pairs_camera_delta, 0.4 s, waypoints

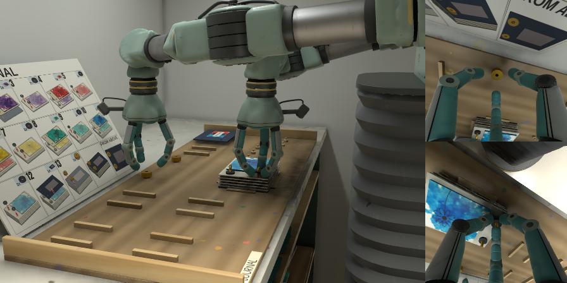R 96 55 936, 0 97 23, -31 22 -92, 14, tips 0 -14 147, 12 8 147, -14 8 147. L -148 42 1016, 0 97 23, -46 -21 86, 48, tips 0 32 147, 27 -16 147, -28 -16 147. Base. Camera 325, 0 -97 -23

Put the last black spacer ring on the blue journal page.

R: position x=+0 y=+0 z=+0 rotation rx=-0.2 ry=-0.4 rz=+0.2 grip=+4 thumb thumb_x=+0 thumb_y=-2 thumb_z=+0 index index_x=+2 index_y=+1 index_z=+0 middle middle_x=-2 middle_y=+1 middle_z=+0 | L: position x=+0 y=+0 z=+0 rotation rx=-0.1 ry=+0.0 rz=+0.0 grip=-1 thumb thumb_x=+0 thumb_y=+1 thumb_z=+0 index index_x=+0 index_y=+0 index_z=+0 middle middle_x=+0 middle_y=+0 middle_z=+0 | base forward=+0 left=+0 turn_left=+0.0
